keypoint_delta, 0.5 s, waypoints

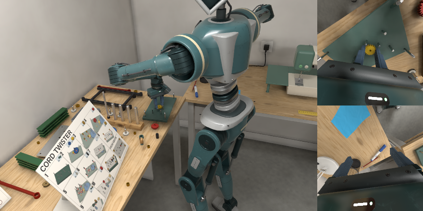R 273 719 1469, 0 100 0, -68 0 -73, 110. L -57 829 1258, 0 100 0, -87 0 -49, 28. Base. Camera 869, -4 55 83, 100 7 0

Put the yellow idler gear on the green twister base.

R500500500 L500504500504501502495501497
